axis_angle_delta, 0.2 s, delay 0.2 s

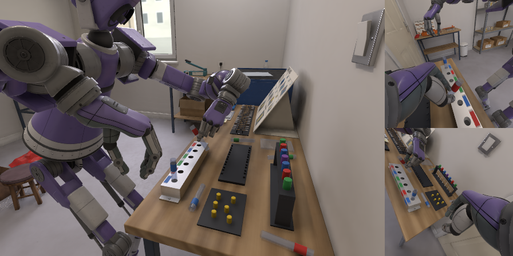R 376 -286 984, 0 0 -100, 87 50 0, 19, tips 15 30 125, 21 64 125, 4 64 125, -12 64 122. L 401 54 900, -42 -1 -91, -1 100 0, 4, tips 15 -33 124, 16 -59 125, 7 -45 63, -10 -42 56. Base. Camera 588 -564 1190, -31 88 -37, 95 32 -2

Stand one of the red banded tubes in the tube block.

right position: 0.0 0.0 0.0; rotation: 0.99 -0.06 0.09 0.1; gripper: 1.9; thumb: 0.0 0.0 0.0; index: 0.0 0.0 0.0; middle: 0.0 0.0 0.0; ring: 0.0 0.0 0.0
left position: -0.9 -6.2 0.8; rotation: 0.00 1.00 -0.02 17.8; gripper: 0.0; thumb: 0.1 -1.4 -0.4; index: 0.2 1.4 -0.5; middle: 0.0 0.0 0.0; ring: 0.0 0.0 0.0
